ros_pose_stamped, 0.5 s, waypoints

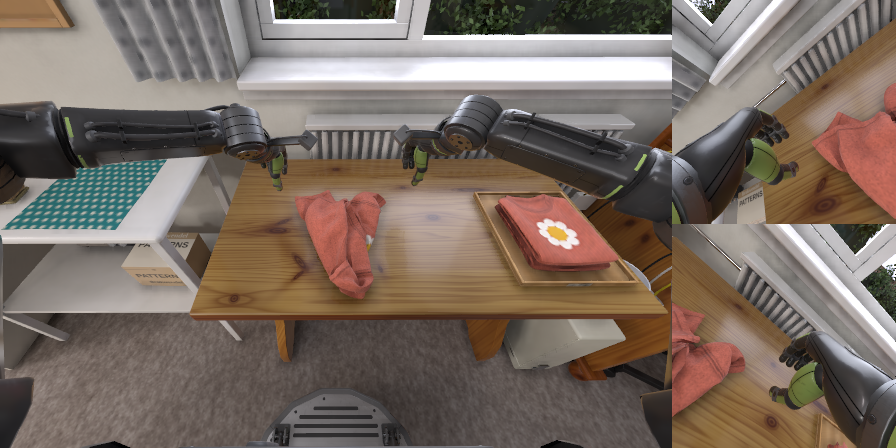R 602 -183 125, 9 1 -100, 99 13 9, 41, tips 15 19 125, 21 75 125, 4 75 125, -13 75 122, -27 77 110. L 597 133 113, 9 1 -100, -100 0 -9, 39, tips 15 -20 125, 21 -74 126, 4 -75 125, -13 -75 122, -28 -77 109. Base. Head 0 49. Camera 101 0 511, 66 0 -75, 0 -100 0
right_pose: {position: {x: 0.6022, y: -0.1829, z: 0.1253}, orientation: {x: 0.660, y: 0.750, z: 0.035, w: 0.029}}
right_gripper: {position: 0.0408}
right_thumb: {thumb_x: 0.0149, thumb_y: 0.0190, thumb_z: 0.1247}
right_index: {index_x: 0.0207, index_y: 0.0746, index_z: 0.1252}
right_middle: {middle_x: 0.0041, middle_y: 0.0749, middle_z: 0.1254}
right_ring: {ring_x: -0.0125, ring_y: 0.0753, ring_z: 0.1216}
right_little: {little_x: -0.0271, little_y: 0.0766, little_z: 0.1095}
left_pose: {position: {x: 0.5973, y: 0.1332, z: 0.1135}, orientation: {x: -0.708, y: 0.705, z: -0.029, w: 0.033}}
left_gripper: {position: 0.0393}
left_thumb: {thumb_x: 0.0151, thumb_y: -0.0199, thumb_z: 0.1246}
left_index: {index_x: 0.0207, index_y: -0.0739, index_z: 0.1257}
left_middle: {middle_x: 0.0039, middle_y: -0.0745, middle_z: 0.1254}
left_ring: {ring_x: -0.0125, ring_y: -0.0754, ring_z: 0.1221}
left_little: {little_x: -0.0279, little_y: -0.0773, little_z: 0.1093}
base: {forward: 0.0000, left: 0.0000, turn_left: 0.000}
head: {pan: -0.002, tilt: 0.851}

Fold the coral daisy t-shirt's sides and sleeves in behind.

right_pose: {position: {x: 0.6030, y: -0.1829, z: 0.1253}, orientation: {x: 0.660, y: 0.750, z: 0.035, w: 0.029}}
right_thumb: {thumb_x: 0.0149, thumb_y: 0.0184, thumb_z: 0.1244}
right_index: {index_x: 0.0208, index_y: 0.0748, index_z: 0.1252}
right_middle: {middle_x: 0.0041, middle_y: 0.0750, middle_z: 0.1254}
right_ring: {ring_x: -0.0125, ring_y: 0.0753, ring_z: 0.1215}
right_little: {little_x: -0.0270, little_y: 0.0767, little_z: 0.1095}
left_pose: {position: {x: 0.6187, y: 0.1033, z: 0.1049}, orientation: {x: -0.675, y: 0.737, z: -0.020, w: 0.022}}
left_gripper: {position: 0.0363}
left_thumb: {thumb_x: 0.0151, thumb_y: -0.0209, thumb_z: 0.1247}
left_index: {index_x: 0.0207, index_y: -0.0719, index_z: 0.1257}
left_middle: {middle_x: 0.0039, middle_y: -0.0725, middle_z: 0.1254}
left_ring: {ring_x: -0.0125, ring_y: -0.0724, ring_z: 0.1211}
left_little: {little_x: -0.0279, little_y: -0.0753, little_z: 0.1093}
base: {forward: 0.0000, left: 0.0001, turn_left: 0.000}
